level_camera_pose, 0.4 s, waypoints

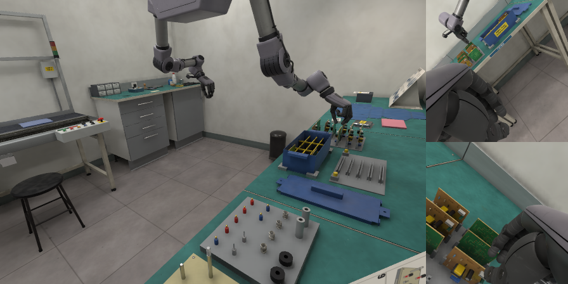R 582 306 970, 3 100 -4, 82 -5 -57, 13, tips 15 33 124, 22 61 125, 5 61 125, -11 40 66, -27 37 60. L -47 230 1458, 10 99 -2, -69 9 72, 8, tips 15 -35 124, 21 -58 125, 5 -58 125, -11 -40 66, -27 -38 59. Base. Camera 427, -2 36 93, 100 6 0
R645577493503600496582495443013t500500500i500500500m500500500r500500500l500500500 L488558615510599498431509572008t500500500i500500500m500500500r500500500l500500500 B500500500

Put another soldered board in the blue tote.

R649581495505600496582494443013 L488558615510599497431509572008l499500500
